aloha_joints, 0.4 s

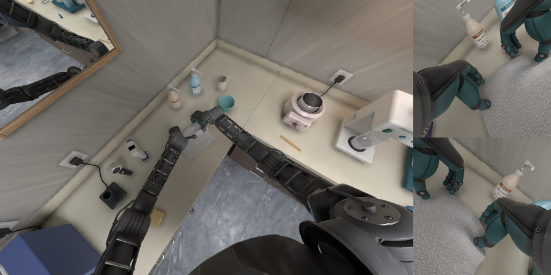R joints 25 14 -27 69 30 -49 -11, 622 -146 912, 1 2 -100, 89 45 2, 45, tips 15 17 124, 21 77 126, 4 77 125, -13 77 122. L joints 32 4 -54 67 -5 -61 60, 586 -11 911, 3 -2 -100, -100 -6 -3, 45, tips 15 -17 125, 21 -77 125, 4 -77 126, -13 -77 122. Torso joints 556. Base. Camera 213 -24 1696, 35 -16 -92, -41 -91 0
[0.551, 0.065, -0.951, 1.174, -0.087, -1.068, 1.053, 0.47, 0.015, -0.017, 0.125, 0.021, -0.077, 0.125, 0.004, -0.077, 0.126, -0.013, -0.077, 0.122, 0.436, 0.241, -0.468, 1.204, 0.519, -0.861, -0.185, 0.47, 0.015, 0.017, 0.124, 0.021, 0.077, 0.126, 0.004, 0.077, 0.125, -0.013, 0.077, 0.122, 0.556, 0.000, 0.000, 0.000]

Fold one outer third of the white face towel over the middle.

[0.485, 0.105, -0.951, 1.367, -0.130, -1.187, 1.086, 0.47, 0.015, -0.017, 0.124, 0.021, -0.076, 0.125, 0.004, -0.077, 0.126, -0.012, -0.077, 0.122, 0.324, 0.306, -0.433, 1.440, 0.484, -0.948, -0.089, 0.47, 0.015, 0.017, 0.125, 0.021, 0.077, 0.126, 0.004, 0.076, 0.126, -0.013, 0.078, 0.122, 0.556, 0.000, 0.000, 0.000]
